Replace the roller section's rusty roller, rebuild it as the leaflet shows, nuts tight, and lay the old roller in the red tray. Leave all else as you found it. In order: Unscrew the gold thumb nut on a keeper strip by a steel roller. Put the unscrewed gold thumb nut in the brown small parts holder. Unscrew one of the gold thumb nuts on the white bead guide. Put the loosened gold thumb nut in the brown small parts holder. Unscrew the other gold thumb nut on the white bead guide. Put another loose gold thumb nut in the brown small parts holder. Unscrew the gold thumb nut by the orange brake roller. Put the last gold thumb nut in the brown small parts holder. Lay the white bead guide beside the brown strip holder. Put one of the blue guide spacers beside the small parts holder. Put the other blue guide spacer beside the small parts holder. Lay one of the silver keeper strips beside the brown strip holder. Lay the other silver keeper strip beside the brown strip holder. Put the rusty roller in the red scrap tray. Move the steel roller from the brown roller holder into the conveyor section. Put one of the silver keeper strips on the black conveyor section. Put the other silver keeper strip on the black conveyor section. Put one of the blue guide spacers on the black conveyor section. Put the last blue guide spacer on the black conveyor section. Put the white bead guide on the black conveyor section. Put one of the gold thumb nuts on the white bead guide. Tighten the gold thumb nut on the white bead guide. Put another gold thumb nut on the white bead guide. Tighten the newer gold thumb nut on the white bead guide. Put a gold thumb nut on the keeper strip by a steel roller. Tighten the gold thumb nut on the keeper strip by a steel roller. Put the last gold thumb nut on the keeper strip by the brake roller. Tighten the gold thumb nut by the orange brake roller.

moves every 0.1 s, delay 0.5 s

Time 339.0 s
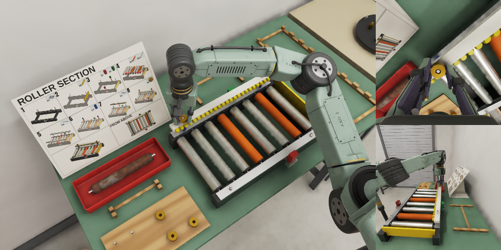C557 R490708393500600500599500486026e579664398

R501499500
hold
R501499500500501500514
R501499500500501500512
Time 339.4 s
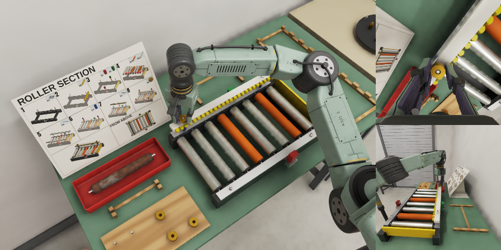C557 R490708393500600500591500458026e579662397

hold
hold
hold
hold
